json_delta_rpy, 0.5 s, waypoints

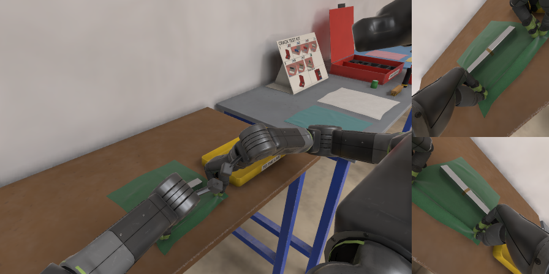R 479 -9 824, 0 -3 -100, 98 18 -1, 0, tips 14 39 125, 23 48 125, 3 47 126, -10 43 56, -22 42 51. L 460 188 817, -1 3 -100, -99 17 1, 0, tips 15 -43 125, 23 -47 125, 7 -47 125, -10 -43 56, -22 -42 51. Base. Camera 46 420 1353, 65 -58 -50, -67 -75 0

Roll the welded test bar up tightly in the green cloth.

{"right": {"position": {"x": 0.3, "y": -0.4, "z": -0.5}, "thumb": {"thumb_x": 2.8, "thumb_y": 21.0, "thumb_z": -7.6}, "index": {"index_x": -2.1, "index_y": -6.4, "index_z": -3.1}, "middle": {"middle_x": 1.3, "middle_y": -8.8, "middle_z": -4.9}, "ring": {"ring_x": -0.2, "ring_y": 0.2, "ring_z": -0.4}, "little": {"little_x": 0.4, "little_y": 0.0, "little_z": 0.1}}, "left": {"position": {"x": -1.8, "y": 0.4, "z": -4.2}, "rotation": {"roll": 0.1, "pitch": 0.2, "yaw": 0.0}, "thumb": {"thumb_x": 1.9, "thumb_y": -18.3, "thumb_z": -7.6}, "index": {"index_x": -2.2, "index_y": 6.0, "index_z": -3.0}, "middle": {"middle_x": -2.1, "middle_y": 7.7, "middle_z": -4.1}, "ring": {"ring_x": -0.2, "ring_y": -0.3, "ring_z": -0.1}, "little": {"little_x": 0.7, "little_y": 0.8, "little_z": 0.6}}, "base": {"forward": 0.1, "left": 0.2, "turn_left": 0.0}}
